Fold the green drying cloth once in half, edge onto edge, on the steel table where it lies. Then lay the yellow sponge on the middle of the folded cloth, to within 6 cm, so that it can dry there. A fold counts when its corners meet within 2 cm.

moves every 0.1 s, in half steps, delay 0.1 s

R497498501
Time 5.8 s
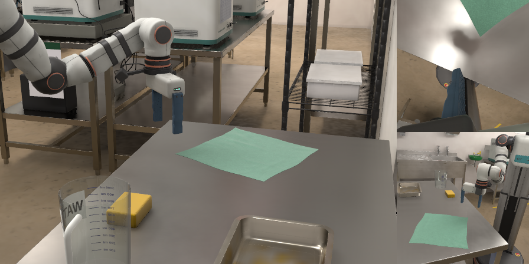C519 R477610588500600500549500413096e417576569

R502496501499496497500
R514484498493486490500
R531464494484470482500
R542446490476458476500
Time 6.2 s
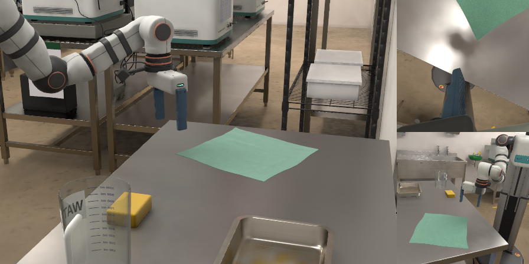C519 R481606587507600495559491419096e417574571

R542440490471456476500
R530450492475466482500
R515472496487482490500
R503490499495494496500
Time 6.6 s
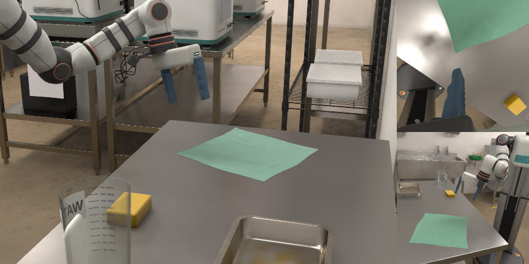C519 R488596585522596482574472439096e418571575

hold
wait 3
R496498500
hold
R495498502
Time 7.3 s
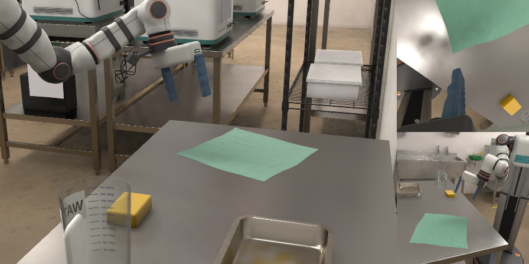C519 R488595585523595481574470440096e418571575

hold
hold
hold
R498504499
R498516499e503516499
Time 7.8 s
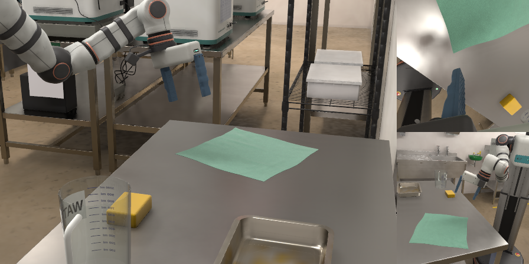C519 R488595585523595481574470440096e418571575

R497532501e502534501
R497544501e500544500
R497550501e498544499
R497546501e499542497
